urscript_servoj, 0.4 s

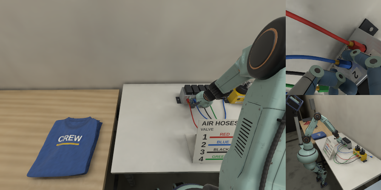R joints 32 24 118 47 14 -63, 439 -246 59, 36 -8 -93, 91 -19 37, 38, tips 0 28 102, 23 13 147, -23 13 147. Torso joints 281. Base. Camera 49 193 670, 66 -15 -74, -22 -98 0
servoj([0.5528, 0.4242, 2.0638, 0.8213, 0.2519, -1.1010])
rq_move(187)
set_thumb([0.000, 0.028, 0.102])
set_index([0.023, 0.013, 0.147])
set_middle([-0.023, 0.013, 0.147])
set_torso([0.281])
set_base([0.000, 0.000, 0.0000])

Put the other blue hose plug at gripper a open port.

servoj([0.5662, 0.3286, 2.0819, 0.6553, 0.3149, -0.9388])
rq_move(186)
set_index([0.023, 0.014, 0.147])
set_middle([-0.023, 0.013, 0.146])
